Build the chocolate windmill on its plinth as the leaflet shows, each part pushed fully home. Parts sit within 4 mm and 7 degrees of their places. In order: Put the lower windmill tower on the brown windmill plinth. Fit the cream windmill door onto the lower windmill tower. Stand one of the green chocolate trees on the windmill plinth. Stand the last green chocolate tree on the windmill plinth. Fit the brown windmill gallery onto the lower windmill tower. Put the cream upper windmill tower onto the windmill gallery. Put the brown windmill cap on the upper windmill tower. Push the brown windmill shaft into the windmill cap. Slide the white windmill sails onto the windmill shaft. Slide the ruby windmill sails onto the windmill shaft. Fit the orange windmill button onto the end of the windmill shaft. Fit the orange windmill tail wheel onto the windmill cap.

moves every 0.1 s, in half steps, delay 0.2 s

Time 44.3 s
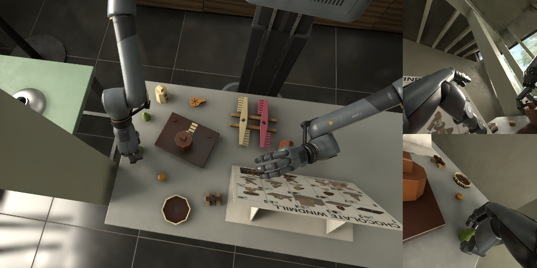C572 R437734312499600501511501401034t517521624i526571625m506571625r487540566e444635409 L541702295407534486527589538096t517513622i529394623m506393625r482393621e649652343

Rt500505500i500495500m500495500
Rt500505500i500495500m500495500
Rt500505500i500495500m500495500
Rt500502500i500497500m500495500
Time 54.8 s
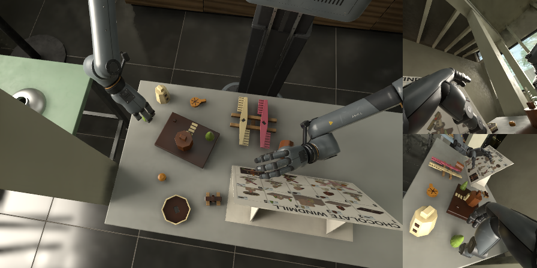C572 R442722345499600501574501433051t517513624i527580625m506580625r487540567e438615422 L541702295407534486527589538096t517513622i529394623m506393625r482393621e649652343

hold
hold
hold
R500516500500504500500
R500534500499508502500e505520496
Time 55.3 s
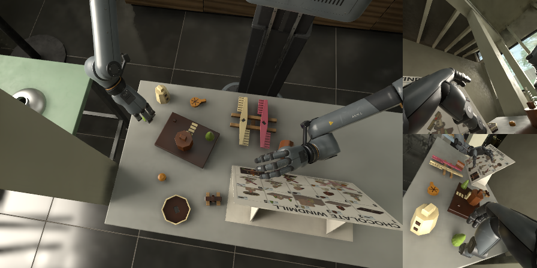C572 R442722345499600501574502433051t517513624i527580625m506580625r487540567e438615422 L541702295407534486527589538096t517513622i529394623m506393625r482393621e649652343

R500544500499510502500e507528493
R500544500500508500500e511530495
R500532500500504500500e509528494
R502520501e507516497
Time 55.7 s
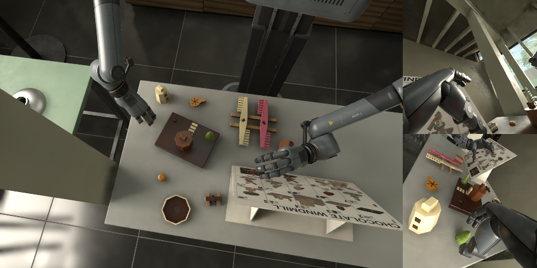C572 R442732345499600501570502428051t517513624i527580625m506580625r487540567e440621421 L541702295407534486527589538096t517513622i529394623m506393625r482393621e649652343

R500508500e503506499
Re500502500
R500500500
hold
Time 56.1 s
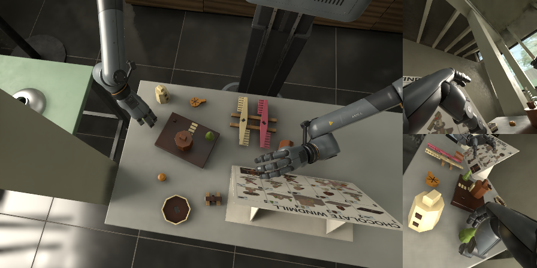C572 R442734345498600501569502428051t517513624i527580625m506580625r487540567e441624421 L541702295407534486527589538096t517513622i529394623m506393625r482393621e649652343

Rt500504500i500497500m500497500
Rt500506500i500495500m500495500
Rt500506500i500495500m500495500
Rt500505500i499494500m500495500
Rt500504500i499494500m500495500
Rt500504500i499493500m500495500
